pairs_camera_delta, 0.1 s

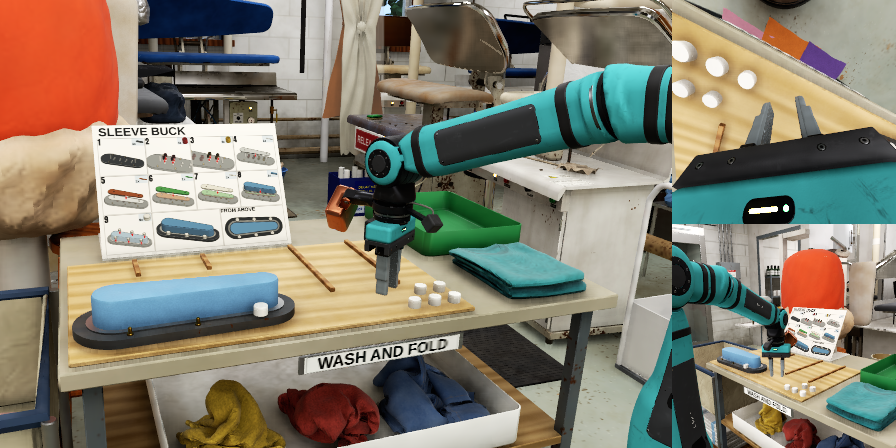R 91 107 1154, -4 96 28, -49 23 -84, 32. Base. Camera 490, 4 -96 -29

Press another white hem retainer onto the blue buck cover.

position x=+46 y=+8 z=+21 rotation rx=+0.6 ry=-4.9 rz=-1.7 | base forward=+0 left=+0 turn_left=+0.0
